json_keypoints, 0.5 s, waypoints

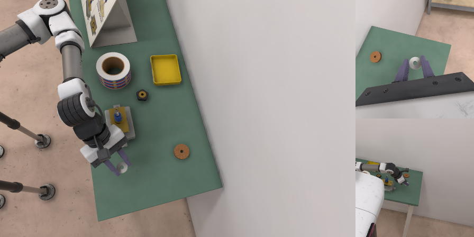R 647 -274 116, 30 -56 -77, -87 -49 1, 31. Camera 683 -390 805, 22 31 -92, 96 -25 15
{"arm": {"points": [610.3, -206.6, 208.8, 668.9, -261.3, 116.0, 624.7, -286.0, 116.4]}}

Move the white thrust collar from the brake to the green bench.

{"arm": {"points": [607.9, -256.6, 124.3, 658.8, -317.0, 31.9, 624.4, -333.8, 31.8]}}
